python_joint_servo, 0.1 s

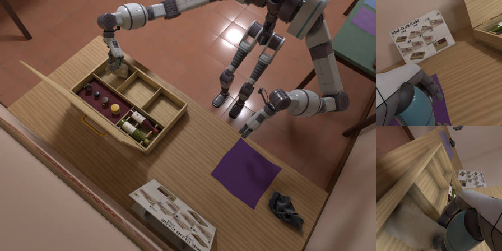R joints 58 47 -3 68 81 -81 -104, 805 -598 946, 53 -9 -84, 16 99 -1, 4, tips 22 48 151, 30 71 154, 6 74 153. L joints 49 54 -25 124 45 -81 45, 649 264 973, 0 -14 -99, -100 1 0, 50, tips 21 -23 153, 30 -93 155, 6 -93 154. Torso joints 480. Base. Camera 1326 247 2197, -36 -18 -91, -60 80 8
right.servo_j([1.016, 0.828, -0.055, 1.187, 1.422, -1.415, -1.813])
right.gripper.move(0.004)
right.move_thumb(0.022, 0.048, 0.151)
right.move_index(0.030, 0.071, 0.154)
right.move_middle(0.006, 0.074, 0.153)
left.servo_j([0.862, 0.937, -0.431, 2.167, 0.790, -1.409, 0.784])
left.gripper.move(0.050)
left.move_thumb(0.021, -0.023, 0.153)
left.move_index(0.030, -0.093, 0.155)
left.move_middle(0.006, -0.093, 0.154)
torso.move(0.480)
base.move(0.000, 0.000, 0.000)

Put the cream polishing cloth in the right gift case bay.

right.servo_j([0.936, 0.846, 0.009, 1.300, 1.437, -1.359, -1.791])
right.gripper.move(0.000)
right.move_thumb(0.022, 0.051, 0.150)
right.move_index(0.030, 0.068, 0.152)
right.move_middle(0.006, 0.073, 0.153)
left.servo_j([0.863, 0.937, -0.432, 2.168, 0.788, -1.411, 0.784])
left.gripper.move(0.049)
